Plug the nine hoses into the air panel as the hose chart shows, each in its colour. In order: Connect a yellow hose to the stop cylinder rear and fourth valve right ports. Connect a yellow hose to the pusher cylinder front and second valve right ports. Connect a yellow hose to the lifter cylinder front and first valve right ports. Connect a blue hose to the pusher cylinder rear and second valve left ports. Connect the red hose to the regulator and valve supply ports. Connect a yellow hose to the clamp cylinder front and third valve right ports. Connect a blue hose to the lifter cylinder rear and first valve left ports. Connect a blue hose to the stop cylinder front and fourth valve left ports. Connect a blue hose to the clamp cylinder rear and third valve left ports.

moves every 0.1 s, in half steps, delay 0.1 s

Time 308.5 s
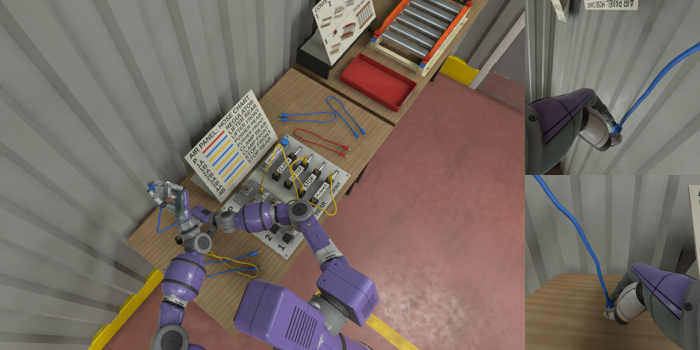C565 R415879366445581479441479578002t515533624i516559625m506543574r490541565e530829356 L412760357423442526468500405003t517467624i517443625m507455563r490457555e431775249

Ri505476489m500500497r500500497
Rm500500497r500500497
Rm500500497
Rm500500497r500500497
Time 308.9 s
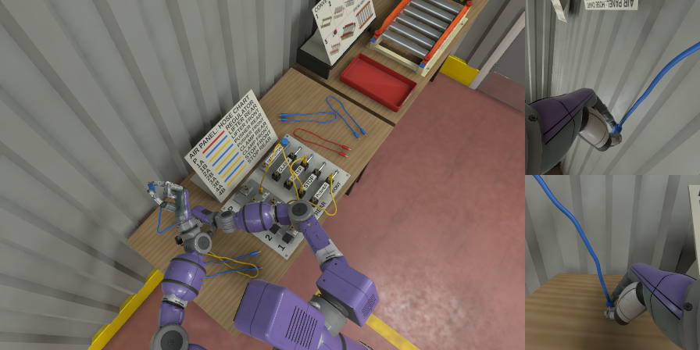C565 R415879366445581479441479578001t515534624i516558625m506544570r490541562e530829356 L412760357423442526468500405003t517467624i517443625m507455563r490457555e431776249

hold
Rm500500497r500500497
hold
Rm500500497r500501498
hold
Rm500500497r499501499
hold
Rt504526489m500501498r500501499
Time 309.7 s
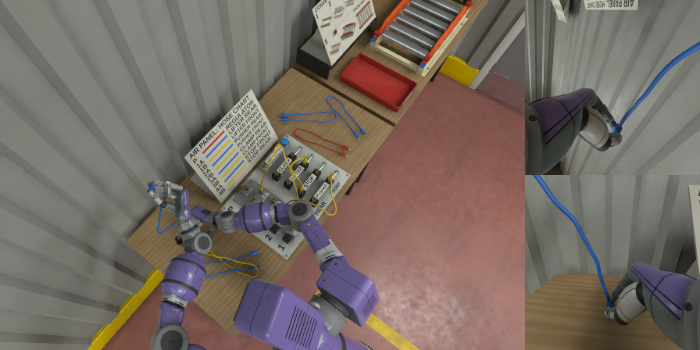C565 R415879366445581479441479578001t515534624i516558625m506544564r490542557e530829356 L412760357423442526468500405003t517467624i517443625m507455563r490457555e431775249

hold
hold
hold
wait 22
R499498502497500496500
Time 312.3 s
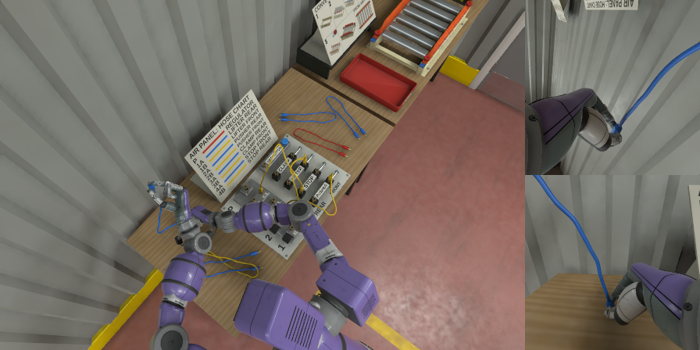C565 R415879366445581479441479578002t515535624i516558625m506545563r490543556e530829356 L412760357423442526468500405003t516467624i517443625m507455563r490457555e431775249

R499496502494500495500 L500502500499500497500
R497490501490500493500 L500504500498500495500
R499486502485500490500e485458508 L500504500497500492500
R498474504483500489500 L500506500496500489500
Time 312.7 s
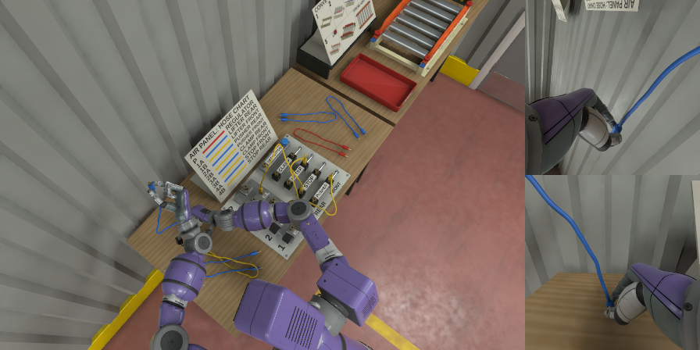C565 R415879366447581476440484579002t515535624i516558625m506545563r490543556e528826357 L412761357422443526468500405003t516467624i517443625m507455563r490457555e431775248

R501466503486500488500 L501510498495500484500
R504460502487498489500 L504512497494500477500
R506456501490496493500 L506512496492500471500
R511456501495494497500 L508512493491498469500
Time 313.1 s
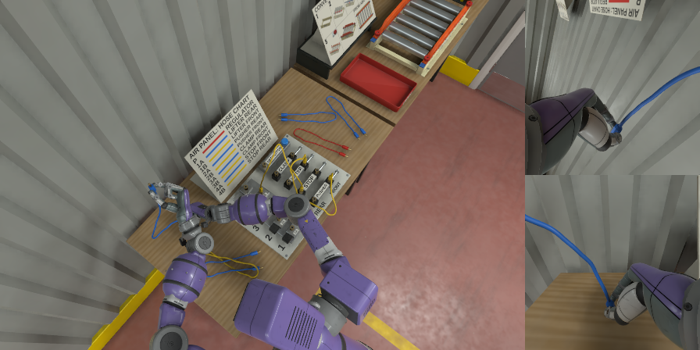C565 R415872366453582467439497579002t515535624i516558625m506545563r490543556e526816358 L412763357416454528468500405003t516467624i517443625m507455563r490457555e431774248

R515456501498490499500 L511512492489498468500e508474493
R520458501499488502500 L514510489488498465500
R522464500499486502500 L517508488489496463500t502481494i502518493
R523468498497486501500e526478511 L518508486489496463500t503478492i503521491
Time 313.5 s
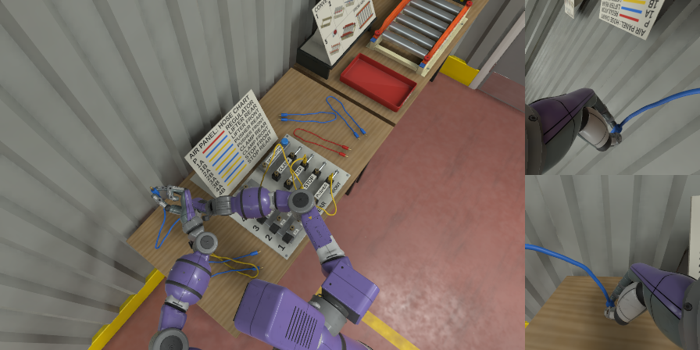C565 R418863366456581462434500575002t515535624i516558625m506545563r490543556e530811361 L414766355407477529470500405003t516467624i517443625m507455563r490457555e432770246

R523466498497484501500 L518508486490496462500t503475490i504525488
R525466499497484501500 L517508484490496462500t503473488i506528486
R525468499497484501500 L516508486489496463500t502475489i505525487
R525466499499484502500 L516506486489496463500t502474489i505526487
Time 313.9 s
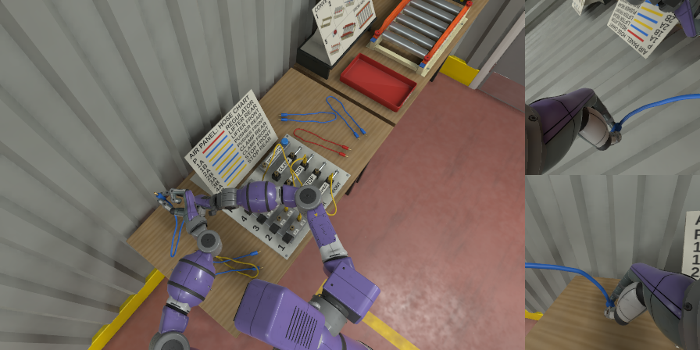C565 R424856366460580456427500568002t515535624i516558625m506545563r490543556e535807363 L418770352404505527473501404000t517465623i516444625m507455563r490457555e434766245

R524468501499486502500 L515508487489496463500t502476490i505525488m500500499
R525468499497486501500 L513508487490496462500t502479492i504522490e508486497
R525468499497484501500 L513508487492496462500t502483494i503518492e506488496
R525466499497484501500 L514508485492496462500t503486495i503515494e504492497
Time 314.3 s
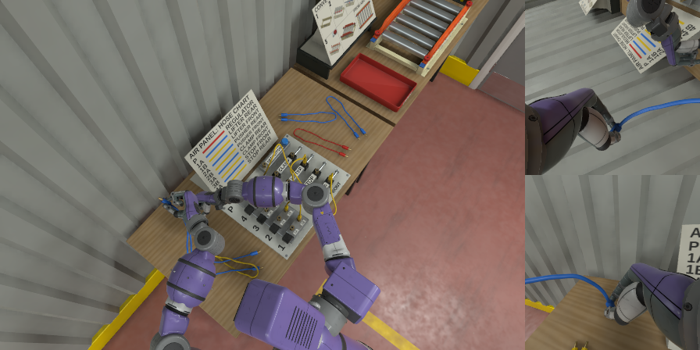C565 R429849365464580451420500560002t515535624i516558625m506545563r490543556e540806364 L421772349408532523475500403000t515464623i516444625m507455562r490457555e435763245

R525468499497484501500 L514508485492496462500t502488496i502514495
R525470499497484501500 L512510486492496462500t502487496
R524468501497486501500 L511510487492496462500i502514494
R522466500497486501500 L512510488492496462500
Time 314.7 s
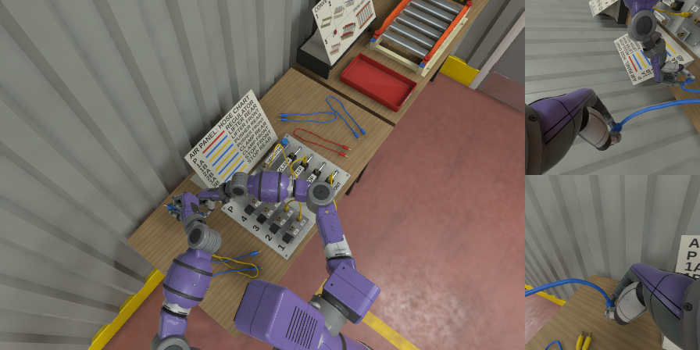C565 R435842365469579447413500550002t515535624i516558625m506545563r490543556e544806365 L424775346420557518478501402001t516465624i516444625m507455562r490457555e436762244

R523468498497484501500 L513510487492496462500
R525468499497484501500 L512510486492496462500i502513495
R525468499497484501500 L510510485494496463500
R524468501497486501500 L511510487494496463500
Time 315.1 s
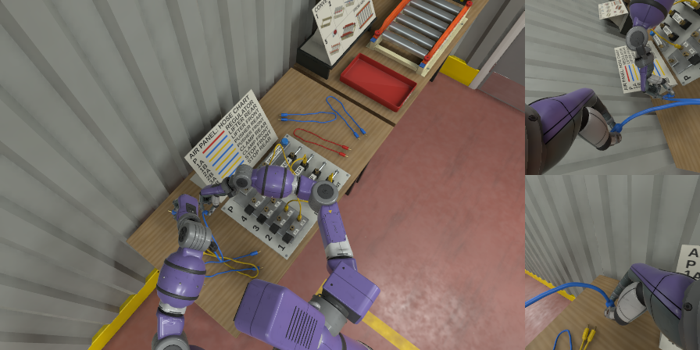C565 R440835365474577442408500540002t515535624i516558625m506545563r490543556e547805366 L428778343438578512481500402001t516466624i516444625m507455562r490457555e435763245

R522468500498486499500 L511510487494496462500
R523466498498484499500e502486501 L512512486494496462500
R523468498497484501500e499484502 L510512485494496463500
R525468499497484501500 L509512487494496462500
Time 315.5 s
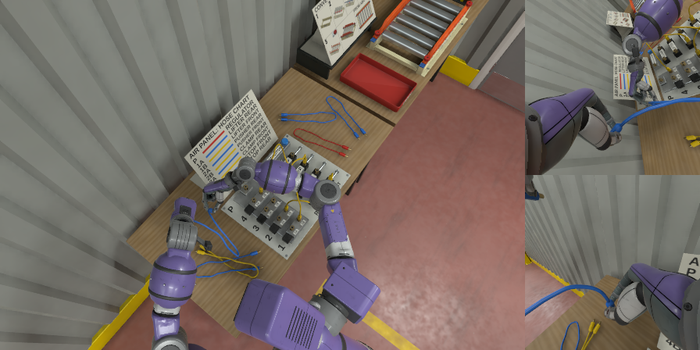C565 R445828364481577439405500530002t515535624i516558625m506545563r490543556e548803366 L431781339461592507484501401001t516466624i516444625m507455562r490457555e434766246

R525468499496486500500 L509512487494496462500
R525468499496486498500 L509514487494496462500e492514494
R523468498498484499500 L510514485494496462500
R521468497498484499500t506526489 L510514485496496462500
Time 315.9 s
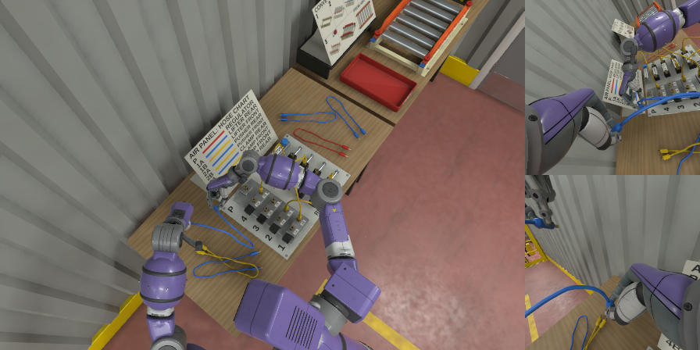C565 R451821364487575435402500519002t515535624i516558625m506545563r490543556e549801366 L434784336488599502487501401001t516465624i516444625m507455562r490457555e432769246

R522466500497484501500 L510514485496496462500
R525468499497484501500 L509514487494496462500
R525468499498486499500 L511516487496496462500
R523468498498486499500 L512516486496496462500
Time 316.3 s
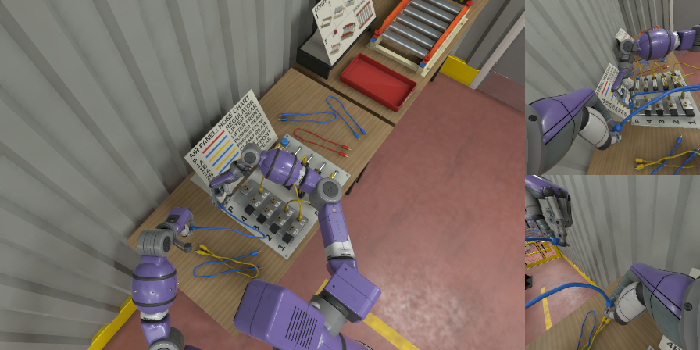C565 R456814364495574433400500508002t516535624i516558625m506545563r490543556e548799366 L437787333516599499490501400001t516465624i516444625m507455562r490457555e429775245

R523466498498484499500 L511516483496496462500
R523468498496484498500 L510516485497498461500
R523468498496484498500 L512518486499498462500
R523468498497484501500 L510518485497496461500
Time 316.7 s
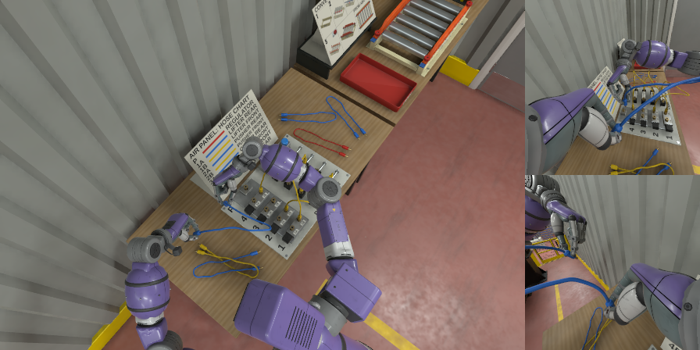C565 R462808363502573432400500497002t516535624i516558625m506545563r490543556e546797366 L441790330542591497493501400002t516466624i516443625m507455562r490457555e426782242

R523466498497484501500 L510518485497496461500t500486495i503515494
R523468498498486499500 L510518485498496463500e486540479
R521470497498486499500 L511516487499496466500e487536476
R514482498 L506508492499498479500
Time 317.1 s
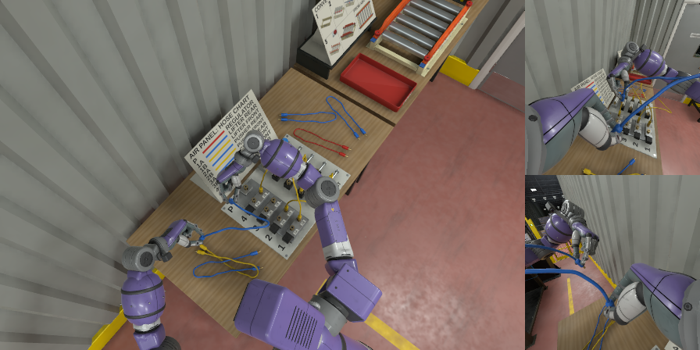C565 R467801363509572431401500486002t516535624i516558625m506545563r490543556e544794365 L444793327566575498496500400003t516467624i516442626m507455562r490457555e423791239

L502504496
hold
hold
hold
